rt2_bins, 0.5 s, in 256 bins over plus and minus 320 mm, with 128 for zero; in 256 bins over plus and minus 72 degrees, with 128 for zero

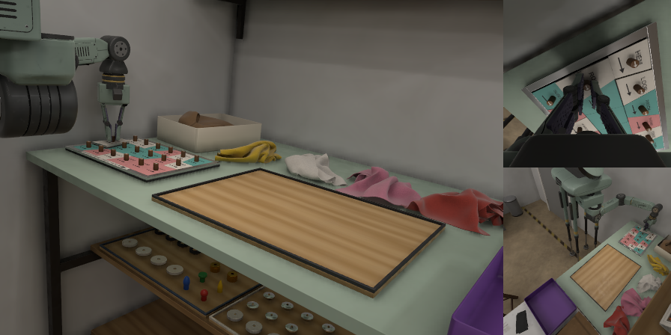R 524 471 45, 0 0 -100, 98 -20 0, 11. Base. Camera 97 -746 319, 60 76 -26, 80 -60 9

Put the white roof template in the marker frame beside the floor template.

0 128 128 127 128 128 128 239 128 128 128
